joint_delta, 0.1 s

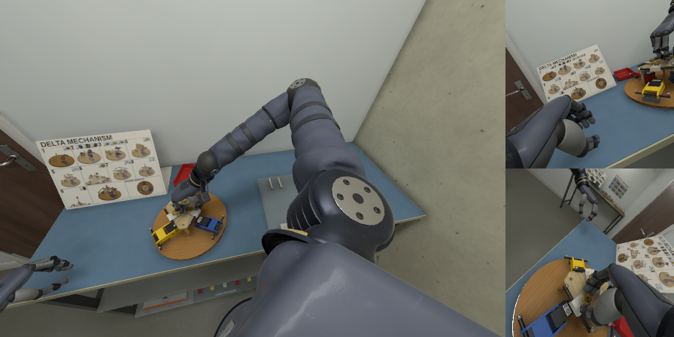R joints 102 62 -130 120 61 -27 29, 461 -203 128, 0 0 -100, 72 70 0, 21, tips 14 29 125, 24 65 125, 6 64 125, -10 40 64, -22 40 58. L joints 35 30 -30 73 90 -56 -39, 613 143 101, -1 -47 -88, -68 65 -34, 20, tips 15 -30 124, 21 -64 126, 4 -64 125, -12 -65 122, -27 -67 110. Torso joints 799. Base. Head -55 46. Camera 96 -67 662, 40 -57 -72, -82 -57 0

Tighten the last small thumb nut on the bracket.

R554470433458744562198499t499499500i500500500m500500500r500500501l500500501 L500500500501500500501499t500500500i500500500m500500500r500499500l500499500 B500500500
